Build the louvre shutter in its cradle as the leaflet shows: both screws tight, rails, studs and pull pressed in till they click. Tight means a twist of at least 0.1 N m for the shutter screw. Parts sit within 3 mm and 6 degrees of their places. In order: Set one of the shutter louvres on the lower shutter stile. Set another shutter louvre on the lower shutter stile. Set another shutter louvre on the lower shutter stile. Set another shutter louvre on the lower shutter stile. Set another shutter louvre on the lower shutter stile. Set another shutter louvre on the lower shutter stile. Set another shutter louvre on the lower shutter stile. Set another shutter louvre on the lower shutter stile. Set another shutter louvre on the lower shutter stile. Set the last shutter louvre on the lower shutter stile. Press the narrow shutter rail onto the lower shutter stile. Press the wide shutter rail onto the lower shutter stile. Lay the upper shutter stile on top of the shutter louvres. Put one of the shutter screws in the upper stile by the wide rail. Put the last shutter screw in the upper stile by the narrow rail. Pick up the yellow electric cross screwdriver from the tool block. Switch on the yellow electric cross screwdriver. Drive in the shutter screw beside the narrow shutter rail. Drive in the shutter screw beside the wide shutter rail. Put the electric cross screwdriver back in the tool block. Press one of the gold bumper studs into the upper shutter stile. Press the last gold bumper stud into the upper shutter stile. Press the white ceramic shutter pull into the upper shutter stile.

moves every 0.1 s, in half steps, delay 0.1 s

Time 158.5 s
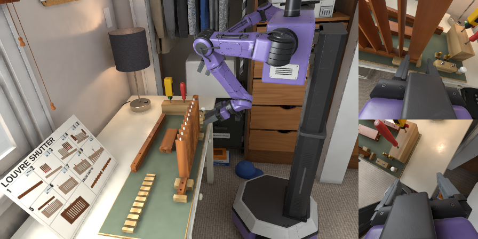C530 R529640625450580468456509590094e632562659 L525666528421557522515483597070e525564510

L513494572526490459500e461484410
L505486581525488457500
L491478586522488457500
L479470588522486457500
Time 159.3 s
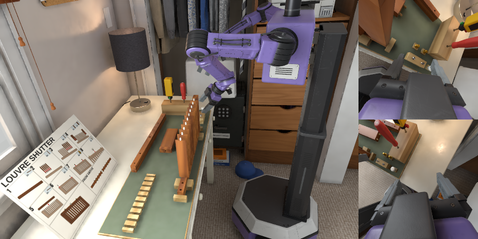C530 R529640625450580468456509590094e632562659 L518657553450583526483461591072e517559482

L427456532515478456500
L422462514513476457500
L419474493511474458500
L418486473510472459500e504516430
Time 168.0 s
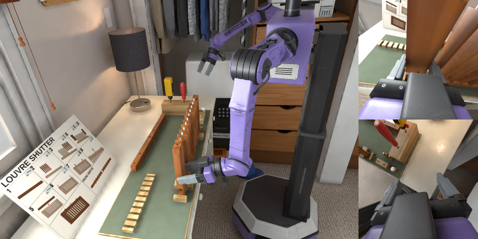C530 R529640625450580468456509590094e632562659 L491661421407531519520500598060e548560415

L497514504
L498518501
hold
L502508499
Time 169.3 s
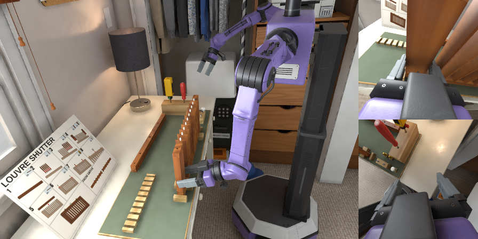C530 R529640625450580468456509590094e632562659 L490666422407531519520500598060e551566413

L500500500
L500496500
L500494500
hold
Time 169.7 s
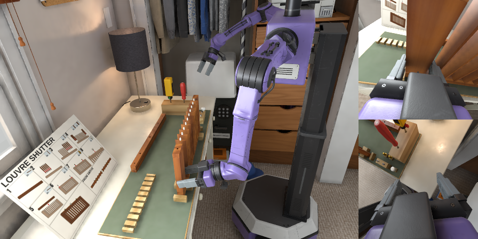C530 R529640625450580468456509590094e632562659 L490666422407531519520500598060e550565413

hold
hold
hold
hold
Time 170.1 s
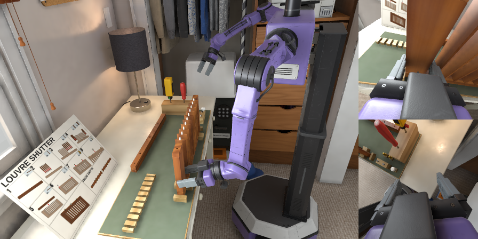C530 R529640625450580468456509590094e632562659 L490665422407532519520500598060e550565413

L500500500
L501502497501502502514
L501502497501500502505
hold
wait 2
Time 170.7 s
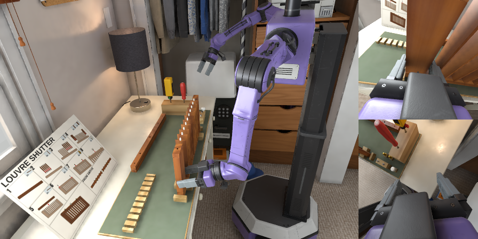C530 R529640625450580468456509590094e632562659 L490666421407531519520500598074e550565413

hold
L501500502
hold
L503498501
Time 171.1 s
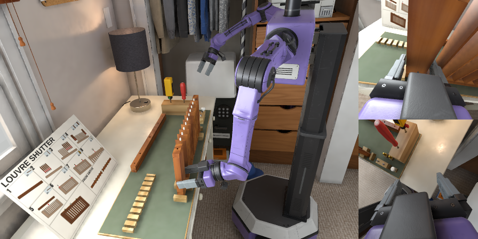C530 R529640625450580468456509590094e632562659 L490666421407531519520500598065e550565413

L514494497
L528490494
L543486491
L552482491499502498500
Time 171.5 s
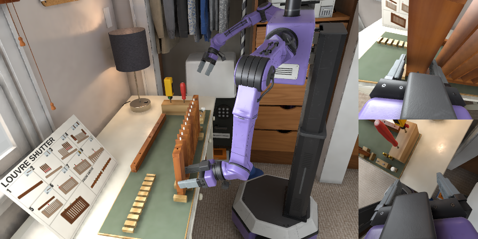C530 R529640625450580468456509590094e632562659 L493665421407531519520500598065e549564414

L562466492494506489500e477452521
L568448496490510481500e458420545
L557418506485516472500e440386579
L542398516483520468478e436368609
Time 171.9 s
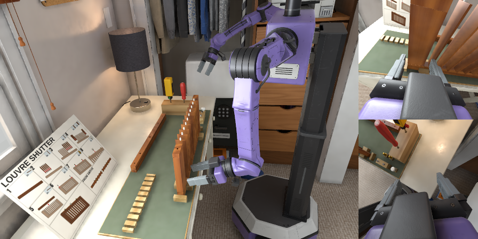C530 R529640625450580468456509590094e632562659 L505657420411540521524502597065e543552420

L519382531483522468500
L500380543484524470500
L482384555483528473500
L470392563483530473500
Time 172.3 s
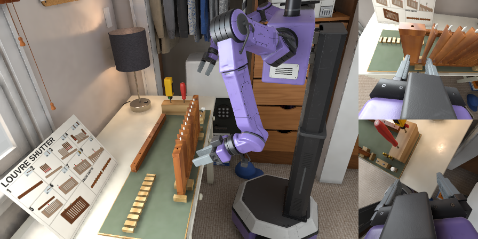C530 R529640625450580468456509590094e632562659 L507640424421556527536506593043e535530444

L458404574481534474500
L448418582481536474500
L440434591482538475500
L434448594482538478500
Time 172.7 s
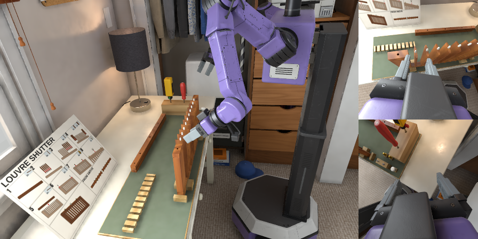C530 R529640625450580468456509590094e632562659 L498623438439572534556508582043e535519473

L430466598482538478500
L429484601481540481500
L427500606481540481500
L427514606480540483500
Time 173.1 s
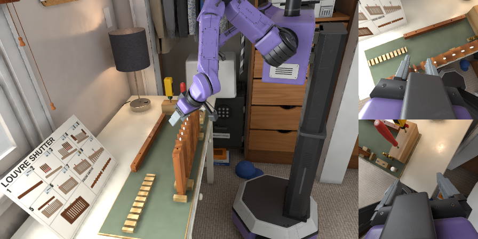C530 R529640625450580468456509590094e632562659 L488619453454581537572509569043e537520493

L430526607481540485500
L431536605480538488500
L435546603480538488500
L436554602481538490500
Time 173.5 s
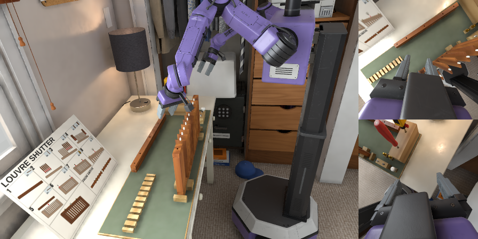C530 R529640625450580468456509590094e632562659 L475624472472589535588508548043e536529506

L440562600479538491500
L443568598479536491500e483556527
L446574594478536493500e481558519
L446578590478536493500
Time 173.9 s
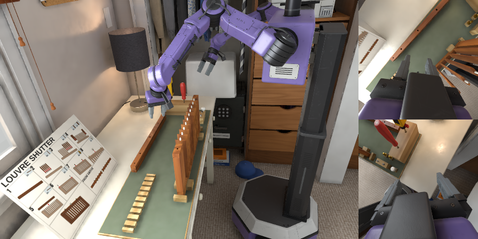C530 R529640625450580468456509590094e632562659 L465635489485595529596507527043e533539511

L450584585478536493500
L453590582477536494500
L457596577475538495500
L462598570475538495500
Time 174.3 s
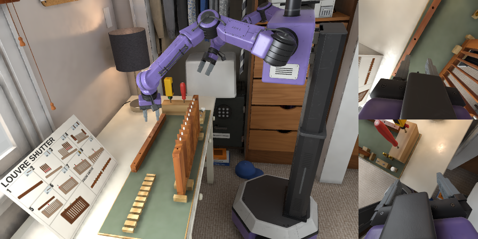C530 R529640625450580468456509590094e632562659 L458648501494598520600505508043e529554515

L469600557475538495500
L475596543476536497500
L482582526478532498500
L489562513482526500500
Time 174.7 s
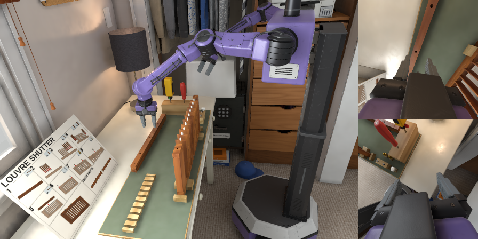C530 R529640625450580468456509590094e632562659 L453664511500600506599501485043e527572513

L495538503
hold
hold
hold
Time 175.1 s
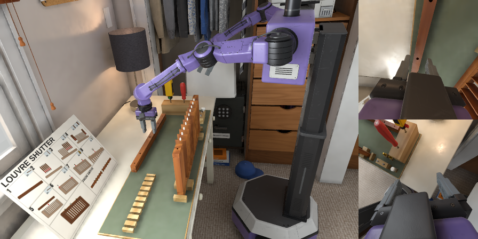C530 R529640625450580468456509590094e632562659 L452671512500600500597500477043e526577511

hold
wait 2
L497498499
hold
hold
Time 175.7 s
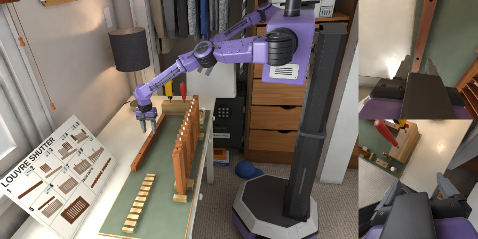C530 R529640625450580468456509590094e632562659 L452671512500600500597500477043e526577511

hold
L501516502500500500496
L502532504
L502546504
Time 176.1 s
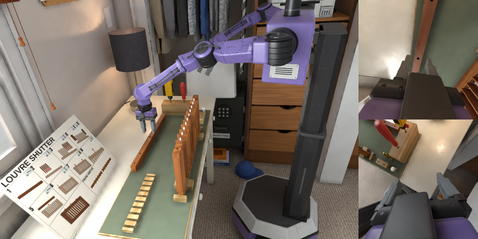C530 R529640625450580468456509590094e632562659 L452672512500600500597500477039e526579510

L500550500498502501500
L500548500
L500542500
L500528500
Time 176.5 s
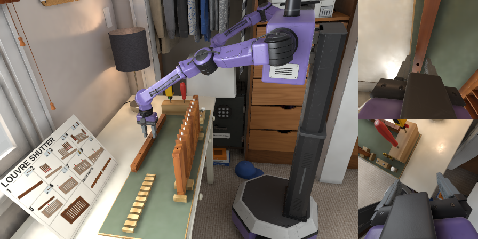C530 R529640625450580468456509590094e632562659 L452680512500600499597500476039e526586507

hold
hold
L500500500500500500462
hold
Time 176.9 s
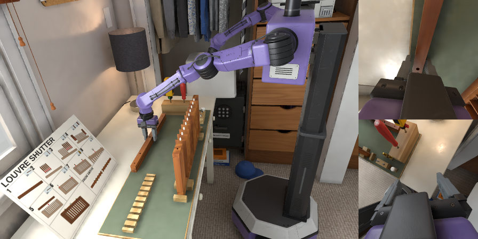C530 R529640625450580468456509590094e632562659 L452682512500600499597500476025e526588505

hold
hold
L500496500
L500480500
L500458500
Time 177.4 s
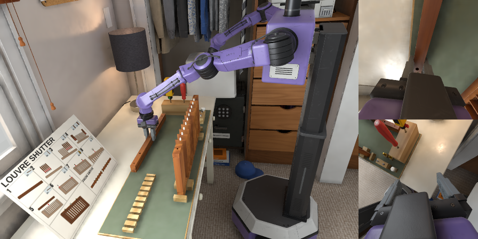C530 R529640625450580468456509590094e632562659 L452682512500600499597500476024e526587506

L501432502502504499500
L505412504502510499500
L510392510500522500500
L518378517500534500500
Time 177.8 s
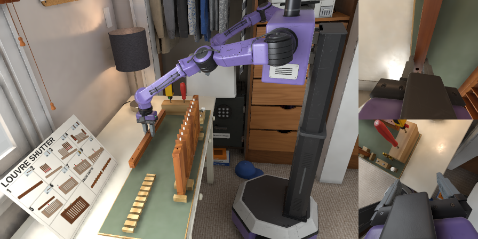C530 R529640625450580468456509590094e632562659 L452672513500600500596500473024e527576513

L524370519500544500500
L527372517499548498500
L526380507499548498500
L524388499499548498500
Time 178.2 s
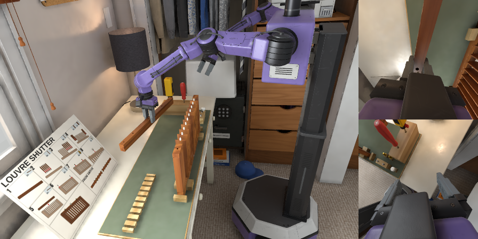C530 R529640625450580468456509590094e632562659 L455651516500600500587501450024e533560521

L521400484500548500500
L519408476500550500500
L517418468500550500500
L517426464499550498500
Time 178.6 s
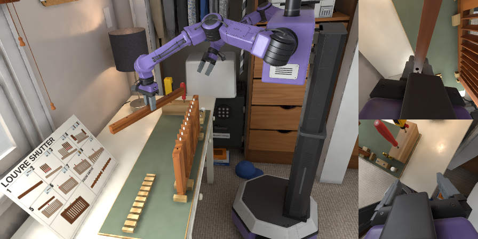C530 R529640625450580468456509590094e632562659 L459635513500600500569501428024e537548522

L516434458499550498500
L516442453498548501500
L516448449500548500500
L517454446500548500500
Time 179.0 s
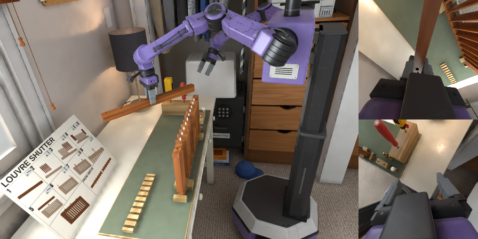C530 R529640625450580468456509590094e632562659 L461625506500600500546500411024e539539520

L516460444500548500500e504450469
L517464443500548500500e505452468
L520470444500548500500e505454468
L522472443500548500500e507456467
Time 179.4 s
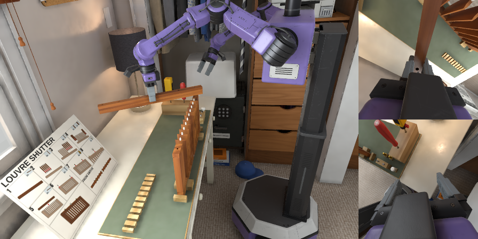C530 R529640625450580468456509590094e632562659 L464619497500600500519500402024e540531515

L524478447500548500500e507458467
L525480446500548500500
L529484448500548500500
L530486450500548500500
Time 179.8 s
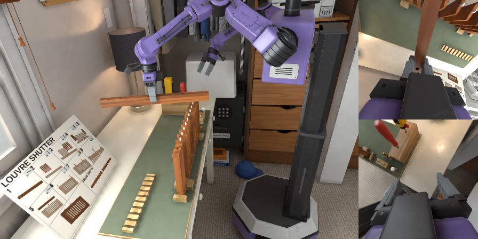C530 R529640625450580468456509590094e632562659 L468615487500600500486500401024e541524509

L531488452500548500500
L533490455500548500500e514476484
L537492458500548500500
L538494461497548499500e516484496
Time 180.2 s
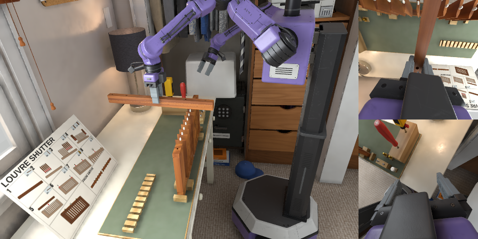C530 R529640625450580468456509590094e632562659 L473614480500600501462501407024e544519505

L540496465497548499500e516484496
L543498466497548499500e517482493
L545500469500546500500e518478488
L547502473500546500500e519480492
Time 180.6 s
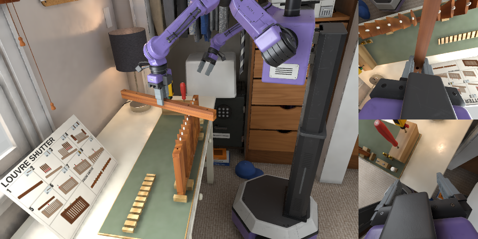C530 R529640625450580468456509590094e632562659 L480613474500600500437500422024e547516503

L547504477500548500500e521480493
L548504479500548500500e522480491
L549504485500548500500e523484497
L551506489500548500500e524484499
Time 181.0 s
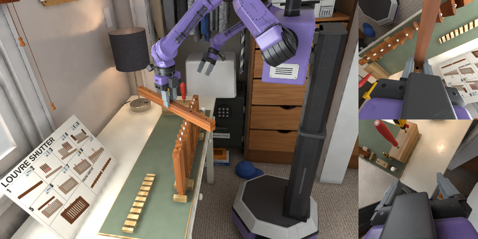C530 R529640625450580468456509590094e632562659 L487614470500600500418500443024e551512502

L551508493499548498500
L550510496499548498500e523484497
L548512497499548498500e521488500
L547512500500548500500e520486496
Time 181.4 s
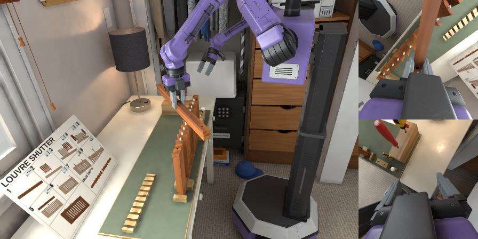C530 R529640625450580468456509590094e632562659 L497616469500600500404500472024e554510502

L544514502500548500500e520486494
L540516506500548500500e515492499
L534520505500546500500e509494495
L528520506500544500500e503494489
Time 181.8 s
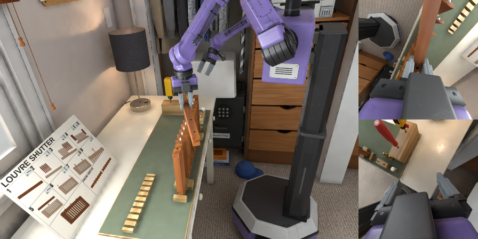C530 R529640625450580468456509590094e632562659 L503619470500600500400500496024e557508501

L520520503500538500500e500494482
L513516502502530499500
L505510502502518499500
L503502501
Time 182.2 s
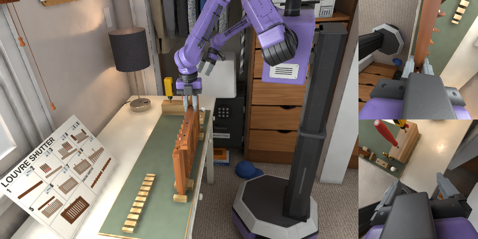C530 R529640625450580468456509590094e632562659 L506622470500600500402500518024e557507498

hold
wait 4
L503498501
hold
hold
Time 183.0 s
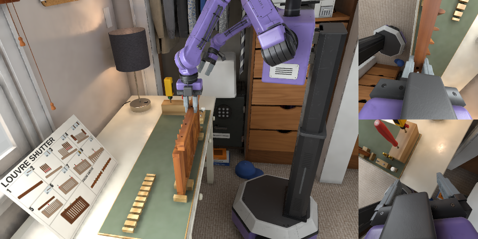C530 R529640625450580468456509590094e632562659 L506622470500600500402500520024e557507498

hold
hold
L492500502498502501500
L484500504
L478502505
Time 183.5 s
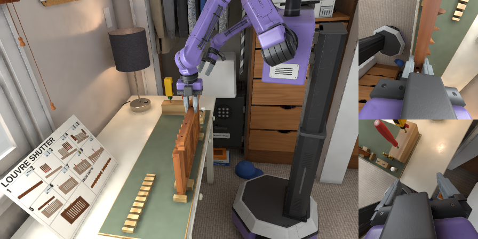C530 R529640625450580468456509590094e632562659 L505623471500600500402500521024e557507498

L476502506
L482508505
L490510503
L496514502
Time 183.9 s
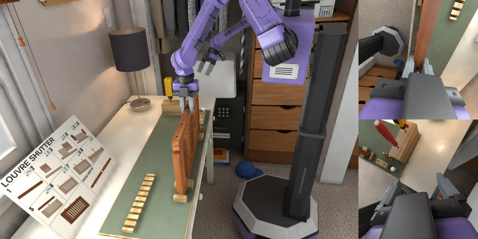C530 R529640625450580468456509590094e632562659 L502624471500600500402500521024e554509499

L500512500
L500508500
hold
hold
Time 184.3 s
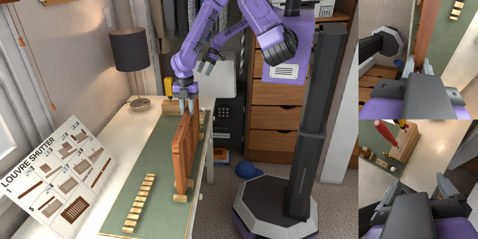C530 R529640625450580468456509590094e632562659 L502626471500600500402500521024e553509498

hold
L502500499
L503502501
L503504501
L501506502500502500515
L500506500500502500512
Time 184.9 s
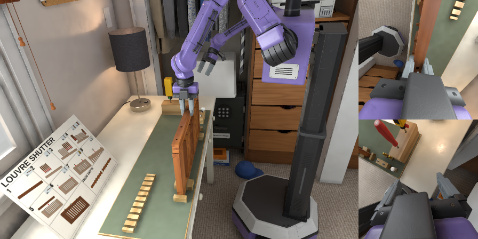C530 R529640625450580468456509590094e632562659 L502627472500600500402500521035e552509498

hold
hold
L500498500
L500486500
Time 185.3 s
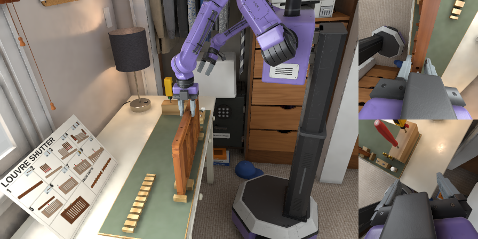C530 R529640625450580468456509590094e632562659 L502627472500600500402500522036e552510498

L500470500
L502456499
L500448500502496499500
L499452503504486498500
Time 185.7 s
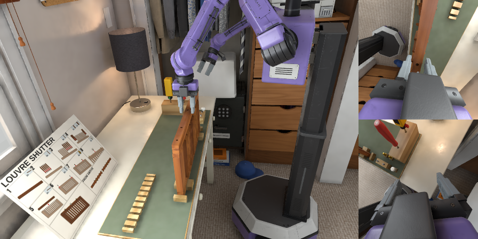C530 R529640625450580468456509590094e632562659 L502621472500600500402500521036e556508499

L495458507506474499500
L490468512508464498500
L485474519511456499486
L483484527510454497500
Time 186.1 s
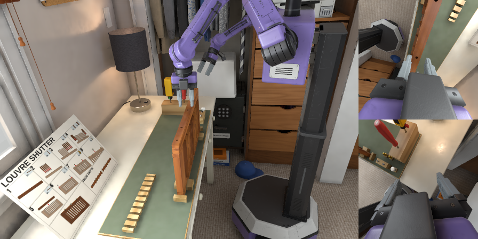C530 R529640625450580468456509590094e632562659 L501615473500600504400500504022e559507501

L480490535511452494500
L478498543510452493500
L475506552510452493500
L473514560509452491500
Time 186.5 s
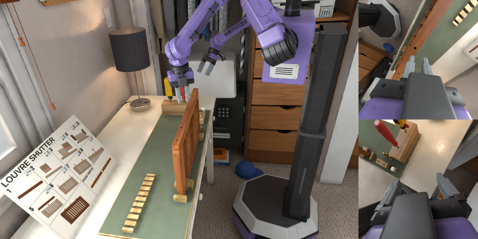C530 R529640625450580468456509590094e632562659 L497614481502599510404505473022e557510506

L475520568509454491500e481526524
L474524575508454489500e479522516
L477528580507454487500e480524517
L479532588506454486500e476524515
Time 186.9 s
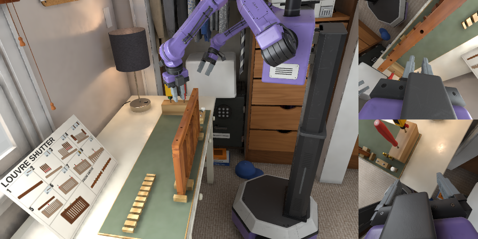C530 R529640625450580468456509590094e632562659 L493618492504599514413511451022e553514509

L484536593505454484500e476524510
L486538598505454484500e478522509
L490540600505454484500e478526509
L495540602502454483500e481528515
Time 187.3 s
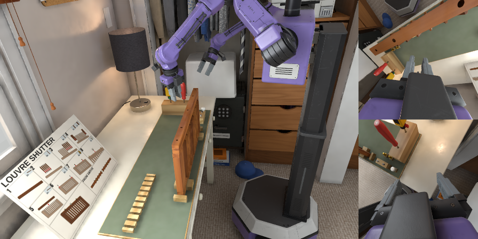C530 R529640625450580468456509590094e632562659 L490624508510598519431520431022e550519512

L499542605502454483500e480528513
L506542605501454481500e479528511
L511544605500454479500e480530513
L519544603499456480500e482530514
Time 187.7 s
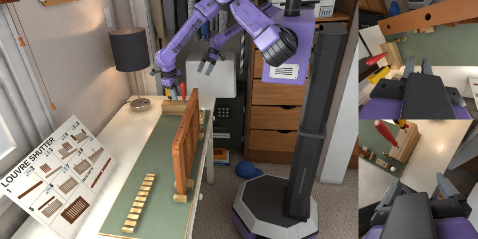C530 R529640625450580468456509590094e632562659 L490631525515596522454527415022e546524514

L524544601496456480500e486534521
L530544595496456480500e489532522
L534542590495456478500e489530517
L540542583493456479500e491528516
